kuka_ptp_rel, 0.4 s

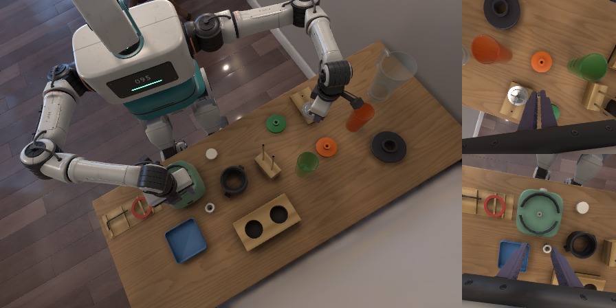R joints 108 10 -99 75 -71 90 -128, 489 -12 183, -1 0 -100, -21 98 0, 56. L joints 85 86 -70 99 -88 104 -127, 377 507 165, 0 0 -100, 65 -76 -1, 8. Torso joints 282. Base. Camera 712 188 1067, -33 -1 -95, 30 95 -11

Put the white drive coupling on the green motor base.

R: PTP_REL {A1 -7.74, A2 -9.95, A3 -2.47, A4 -14.01, A5 -4.20, A6 -4.11, A7 -7.23}
L: GRIP(5.2)
